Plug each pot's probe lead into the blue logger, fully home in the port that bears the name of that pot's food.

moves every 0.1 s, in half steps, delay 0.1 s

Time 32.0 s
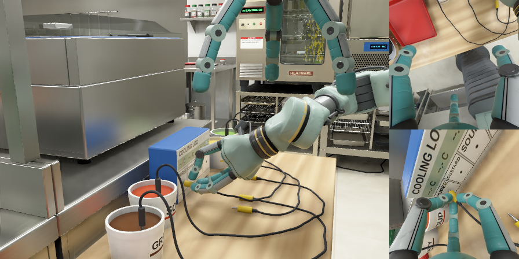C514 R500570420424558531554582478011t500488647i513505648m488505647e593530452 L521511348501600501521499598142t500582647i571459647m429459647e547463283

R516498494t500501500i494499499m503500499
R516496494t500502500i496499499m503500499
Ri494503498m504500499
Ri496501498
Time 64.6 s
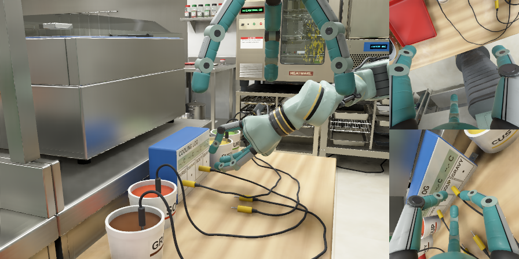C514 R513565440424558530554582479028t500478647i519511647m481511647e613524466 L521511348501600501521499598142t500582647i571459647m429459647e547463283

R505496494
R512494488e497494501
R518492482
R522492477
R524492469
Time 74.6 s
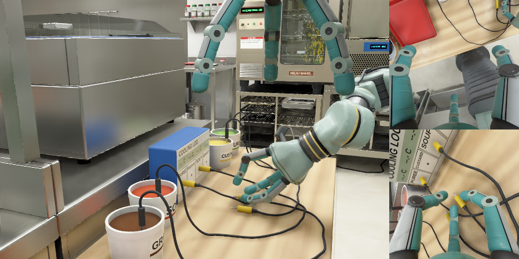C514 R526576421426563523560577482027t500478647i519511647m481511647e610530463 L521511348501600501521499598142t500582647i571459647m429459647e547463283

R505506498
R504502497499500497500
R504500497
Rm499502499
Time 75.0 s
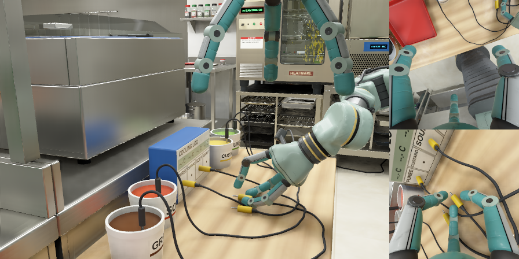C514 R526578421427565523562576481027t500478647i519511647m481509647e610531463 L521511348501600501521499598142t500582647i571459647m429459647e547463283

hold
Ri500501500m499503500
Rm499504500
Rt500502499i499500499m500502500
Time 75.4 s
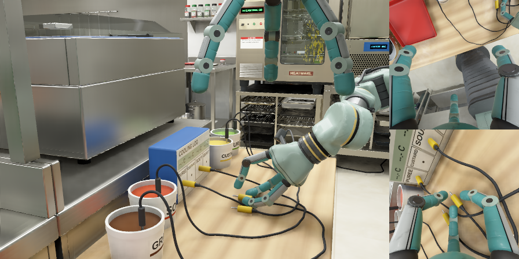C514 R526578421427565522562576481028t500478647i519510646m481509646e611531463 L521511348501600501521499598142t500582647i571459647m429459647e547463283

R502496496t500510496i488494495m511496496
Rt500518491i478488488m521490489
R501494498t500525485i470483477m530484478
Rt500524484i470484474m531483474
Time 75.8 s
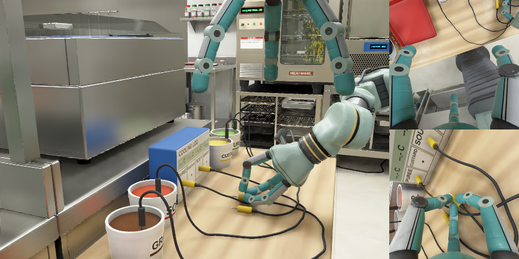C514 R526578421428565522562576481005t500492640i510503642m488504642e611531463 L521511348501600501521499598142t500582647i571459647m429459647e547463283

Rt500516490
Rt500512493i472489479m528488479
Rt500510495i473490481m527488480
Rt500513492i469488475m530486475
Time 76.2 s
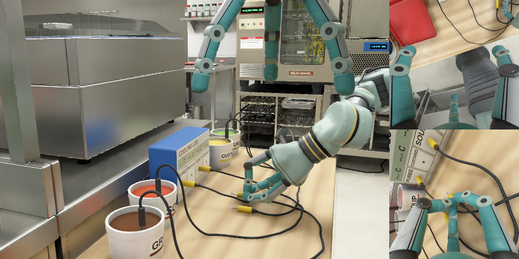C514 R526578421427565522562576481000t500498638i511500642m490503643e611530463 L521511348501600501521499598142t500582647i571459647m429459647e547463283

R502498501500502500500i469488476
R504498506500504500500t500511493i472490479m527487478
R505498509500506500500t500486508i505506504m495504504
R505498512500508500500
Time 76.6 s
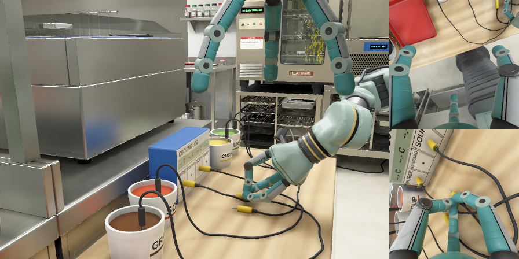C514 R526578422428565523562576480000t500499638i510500642m492503642e611530463 L521511348501600501521499598142t500582647i571459647m429459647e547463283

R505498512502510501500
R505498512502510501500t500494503i501505502m498503502
R505498509500508500500i500503501m499503501
R505496509500508500500m499503501
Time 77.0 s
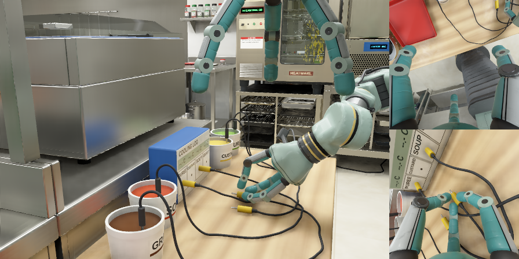C514 R527578424429565527561576477014t500485646i513507646m487506646e611531463 L521511348501600501521499598142t500582647i571459647m429459647e547463283

R505496509500506500500
R504496506
R503496504
R502496501500502500500
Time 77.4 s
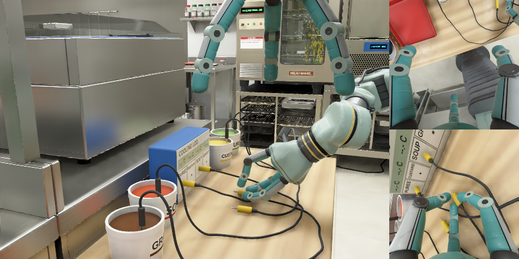C514 R527578426430565529560576475015t500485647i513508647m486508647e611531464 L521511348501600501521499598142t500582647i571459647m429459647e547463283

Rm501501500
hold
hold
R504498497502506501500t500498500i502501500m500502500
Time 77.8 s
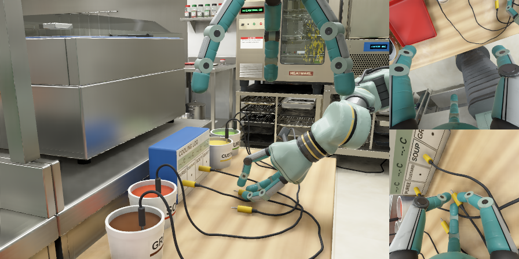C514 R527578426430565530560576474015t500485647i513508647m486508647e611531464 L521511348501600501521499598142t500582647i571459647m429459647e547463283

R504498495502510501500
R504502495502512501500i501501500m499502499
R503502495500512500500e479504488
hold
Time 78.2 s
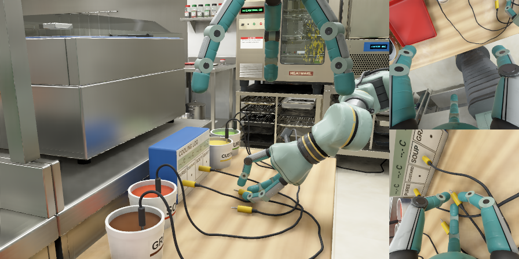C514 R528578426431565534558576472018t500483647i515508647m485509646e610532462 L521511348501600501521499598142t500582647i571459647m429459647e547463283

R502500496
hold
hold
Rt500502500i498500500m501500501
R501500498t500507497i492496496m506497497
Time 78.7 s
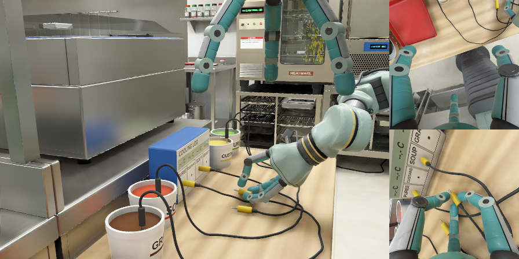C514 R528578426432565535557576470018t500483647i515508646m486508646e608532462 L521511348501600501521499598142t500582647i571459647m429459647e547463283

Rt500516492i480489488m518490489
Rt500523487i472484479m528485480
Rt500513492i478489485m523489485
Rt500505498i484494491m516494492
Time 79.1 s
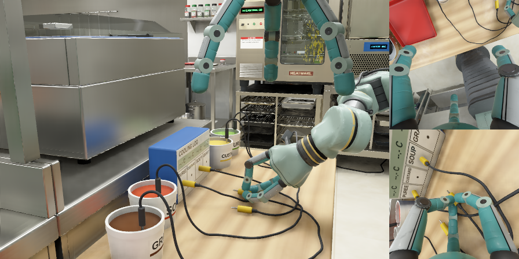C514 R528579426433565535558576470002t500495641i510502644m489503643e608532462 L521511348501600501521499598142t500582647i571459647m429459647e547463283

Rt500502500i486496493m513496494
Rt500500501i489497495m510498496
Rt500499501i492499497m508500497
Rt500498501i494500498m506501498
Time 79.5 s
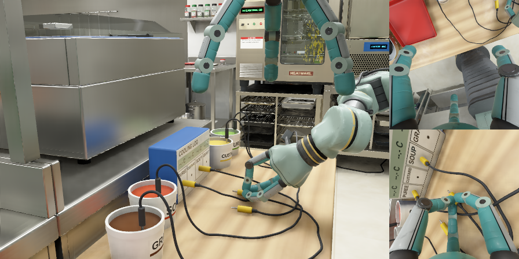C514 R528579426432565535557576470002t500494643i510502644m489502644e608532462 L521511348501600501521499598142t500582647i571459647m429459647e547463283

Rt500497502i495501499m504502499
Rt500497502i496502500m503502500
Rt500492503i503505502m498505502
Ri503506501m498506502
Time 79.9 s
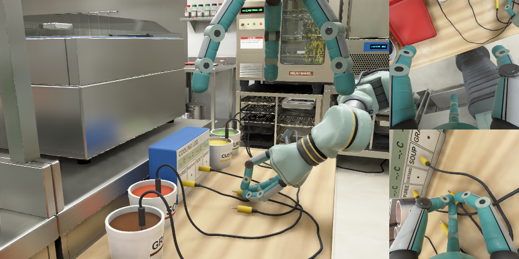C514 R528579426432565535557576470006t500491645i511503646m488503645e608532462 L521511348501600501521499598142t500582647i571459647m429459647e547463283

Ri503506501m498506502
Ri502504501m499506502
Ri501503501
Rm500504501
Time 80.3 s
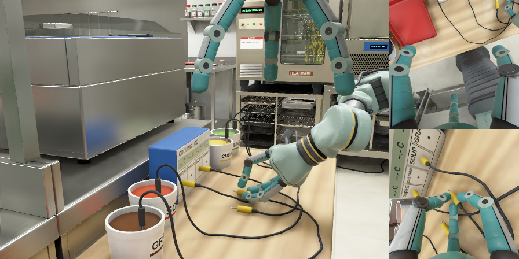C514 R528578426432565535557576470015t500485647i513508646m486507647e608532462 L521511348501600501521499598142t500582647i571459647m429459647e547463283

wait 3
Rm501504500
hold
Rt500501500i499500500m503500500
Rt500508497i491495495m510495495
R504502497t500516492i481489488m520489487
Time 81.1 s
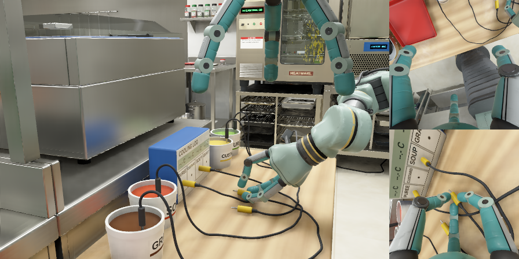C514 R528578426432565535557576470015t500485647i513508647m487507647e608532462 L521511348501600501521499598142t500582647i571459647m429459647e547463283

Rt500520488i474485481m527486480
Rt500512493i477489485m523490485
Rt500503499i486496493m515496493
Rm514496493
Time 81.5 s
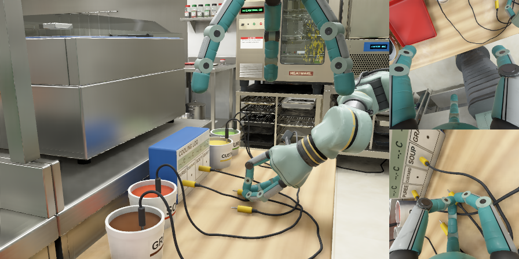C514 R528579426432565535557576470001t500495642i511502644m490501644e608532462 L521511348501600501521499598142t500582647i571459647m429459647e547463283

Rt500503499i487497494
Rt500502499i488498495m512498495
Rt500500501i491499497m509499497
Rt500498501i494501498m507501498
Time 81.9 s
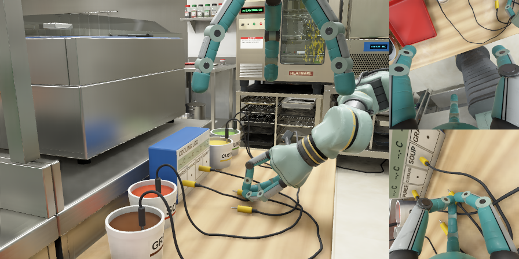C514 R528579426432565535557576470002t500494643i511502645m490501645e608532462 L521511348501600501521499598142t500582647i571459647m429459647e547463283

Rt500498502i495501499m505502499
Rt500497501i496502499m504502499
Ri497502500
Rt500498501m503502500
R500498500t500498501i498502500m502502500
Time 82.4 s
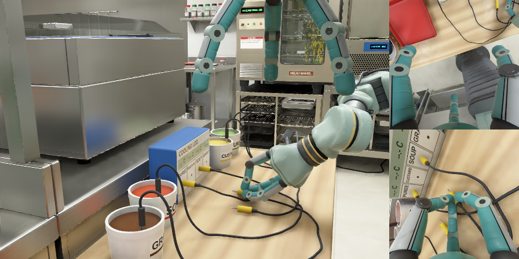C514 R528579426432565535557576470005t500491645i511502646m489502646e608532462 L521511348501600501521499598142t500582647i571459647m429459647e547463283

R500496500t500496501i500504500m499504500
R500494500503502504500t500493501i503505501m497506501
R498494499505502507500i503506501m496506501
R498496499506504510500i503505501m497506501
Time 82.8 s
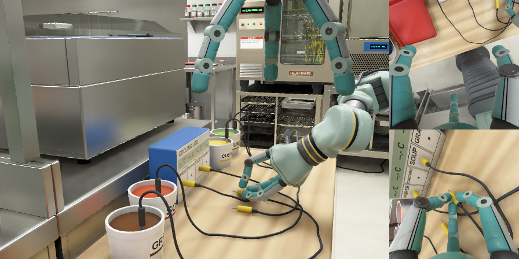C514 R528578426432564536557577470013t500485646i513506646m487505646e608532462 L521511348501600501521499598142t500582647i571459647m429459647e547463283

R500498500507504512500i502502500m498505500
hold
R501500498504502506500t500501500i499499500m500501500
Rt500504498i494497497m505498498
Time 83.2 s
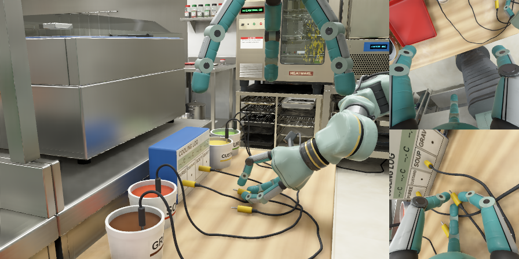C514 R527578426429559539552581472018t500483646i515509646m485508646e608534461 L521511348501600501521499598142t500582647i571459647m429459647e547463283

R498502499t500513494i482490490m516491491
Rt500499500i499500500m500501500
Rt500506498i489495495m511495495
Rt500510495i481492488m519492489
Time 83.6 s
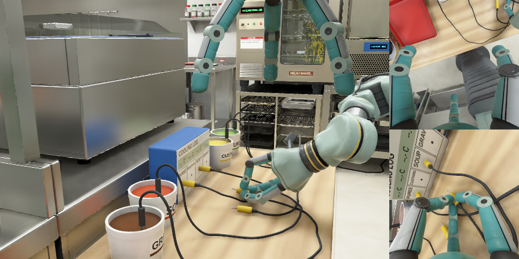C514 R527579426429558540551581472009t500489644i512505645m488505644e608535460 L521511348501600501521499598142t500582647i571459647m429459647e547463283

Rt500513493i480490487m520491488
Rt500508496i482493489m517494490
Rt500502500i487497494m512497495
Rt500499501i491499496m508499497
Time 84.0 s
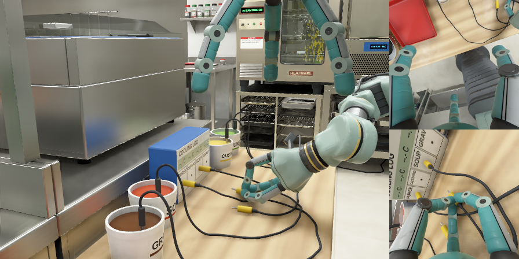C514 R527579426429558540551581472002t500495642i510502644m489502644e608535460 L521511348501600501521499598142t500582647i571459647m429459647e547463283

Rt500497502i493500498m506501499
Rt500496502i495501499m504502499
Rt500496502i497502500m503503500
Rt500493503i503506502m498506502
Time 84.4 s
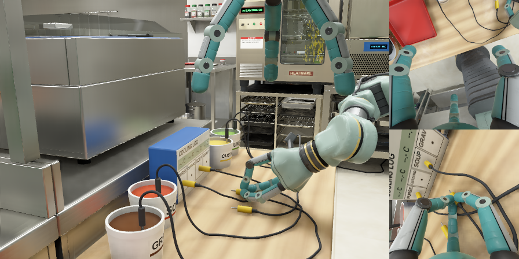C514 R527579426429558540551581472005t500492644i511502645m489503645e608535460 L521511348501600501521499598142t500582647i571459647m429459647e547463283

Ri503507502m497506502
Ri503507502m497507502
Ri501505501
hold
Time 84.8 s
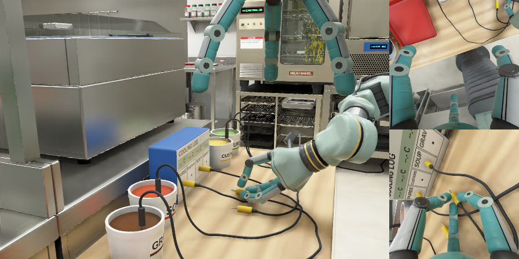C514 R527578426429558540551582472014t500486646i514508647m487506646e608535460 L521511348501600501521499598142t500582647i571459647m429459647e547463283

R504500497m499505501
Rt500501499i498500499m501502500
R504502497t500507497i491495495m508496496
Rt500514493i482490489m517491490
Rt500519489i475485482m525487482
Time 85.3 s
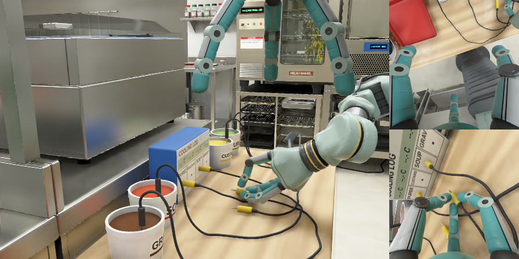C514 R527579426429558540551582472011t500488645i512507646m487505646e608535460 L521511348501600501521499598142t500582647i571459647m429459647e547463283

R501498498i475487482m525489482
Rt500506497i483493490m518495490
Rt500504498i484495491m516496491
Ri485495492m515497492
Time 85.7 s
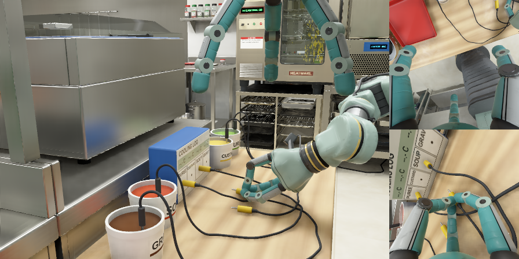C514 R527579426429558540551581472001t500496642i510502644m489500644e608535460 L521511348501600501521499598142t500582647i571459647m429459647e547463283

Rt500503499i486496493m514497493
Ri488496494m513498494
Rt500502500i489497495m512499495
Rt500501500i491498496m510500496
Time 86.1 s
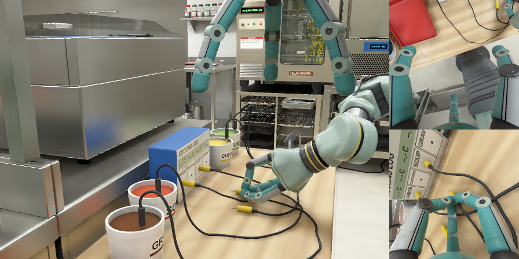C514 R527579426429558540551581472002t500495643i510502644m489501644e608535460 L521511348501600501521499598142t500582647i571459647m429459647e547463283

Rt500499501i493500498m507501498
Rt500497502i495501499m505502499
Ri496501499m504501499
R501498498t500497501i497502499m503502499
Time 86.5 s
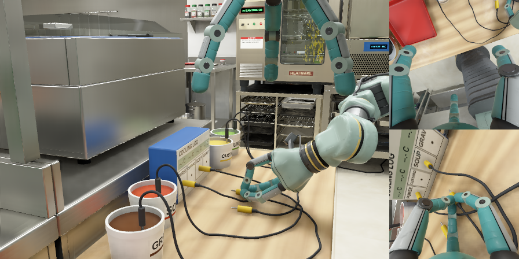C514 R527579426429558540551582472003t500494644i510503645m489501645e608535460 L521511348501600501521499598142t500582647i571459647m429459647e547463283

R501496498t500494501i500504500m500504500
Rt500491502i504505501m497506501
R500494500i504505502m496506502
Ri504505501m497507502
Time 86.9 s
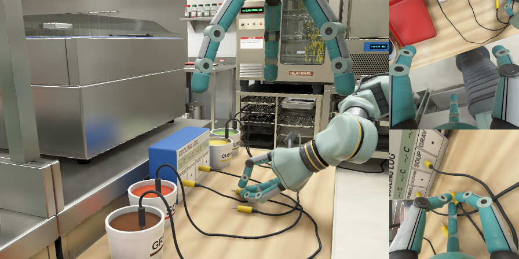C514 R527579426429558540551581472012t500486646i513506646m487504645e608535460 L521511348501600501521499598142t500582647i571459647m429459647e547463283

R501496498t500501501i500502501
R501500498t500502499i497499499m502501499
Rt500503498i495497498m504499498
R501502498t500503499i495497498m505499499
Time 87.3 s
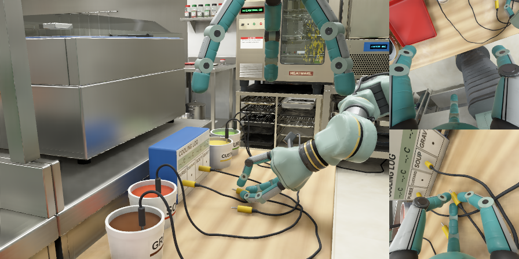C514 R527578427429558540551581472014t500486646i513507646m487506645e608535460 L521511348501600501521499598142t500582647i571459647m429459647e547463283

hold
R501500498t500501500
hold
Rt500501500
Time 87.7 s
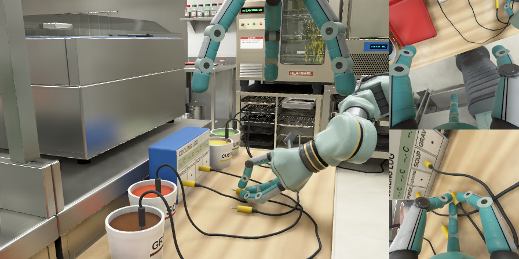C514 R527579426429558540551581472010t500488645i512506646m488504646e608535460 L521511348501600501521499598142t500582647i571459647m429459647e547463283

Rm504501499
hold
Ri495499499
Rm504501499
Rt500498501i499501500m501503501
Ri499502500m501504501
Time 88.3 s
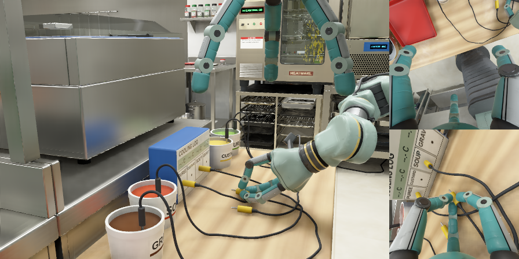C514 R527579426429558540551581472009t500489645i512505646m488504646e608535460 L521511348501600501521499598142t500582647i571459647m429459647e547463283

hold
Rm502504501
Ri498502500m502504501
Rm503505501
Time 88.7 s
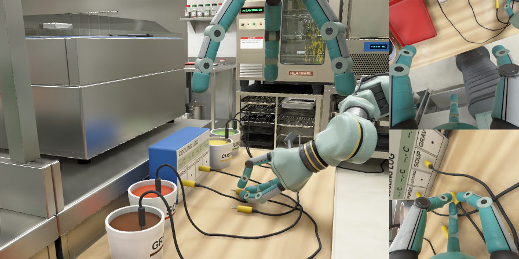C514 R527579426429558540551581472011t500487646i513506647m487505646e608535460 L521511348501600501521499598142t500582647i571459647m429459647e547463283

hold
Ri497502500m503505500
R503498499
R502494501
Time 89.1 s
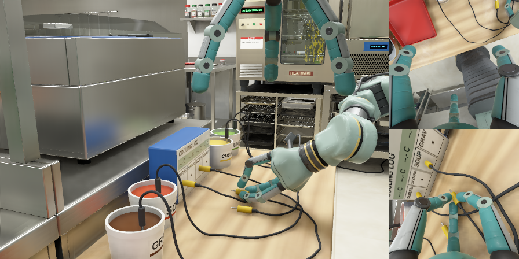C514 R527579426429558540551582472012t500487646i513507647m487506647e608535460 L521511348501600501521499598142t500582647i571459647m429459647e547463283

R499490502i496501499m504505499
R496488503
R494484504
R491482505
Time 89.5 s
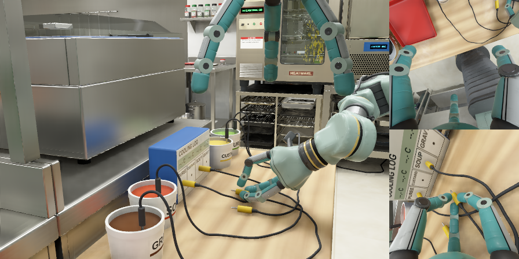C514 R527578427429558540551581472013t500487646i512508647m487508647e608534461 L521511348501600501521499598142t500582647i571459647m429459647e547463283

R488480505i496499498m504500498
R488482505m505499498
Ri496498498m505498498
R497492501m505497498
